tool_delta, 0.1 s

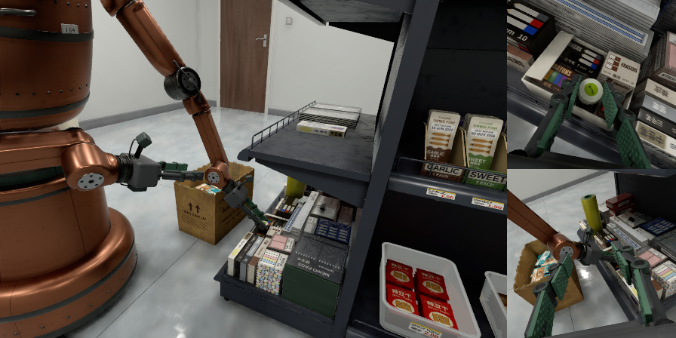R -169 314 687, 62 32 72, 76 0 -65, 64. L 68 608 884, 71 70 -13, -18 0 -98, 35. Camera 802, 2 40 92, 100 -5 0

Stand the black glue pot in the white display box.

R500500500500500500500 L500500500500500500514
